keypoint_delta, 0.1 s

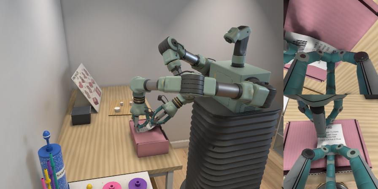R 60 566 996, -76 65 -9, 20 36 91, 0, tips 0 -6 147, 6 3 146, -7 4 147. L -15 581 964, 0 100 0, -31 0 -95, 0, tips 0 7 132, 5 -2 133, -5 -3 133. Base. Camera 677, 0 38 93, 100 1 0

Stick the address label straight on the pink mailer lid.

R500500500t500511494i487493492m515490490 L500521520493499483504499519t500483485i476513474m524513474 B500500500
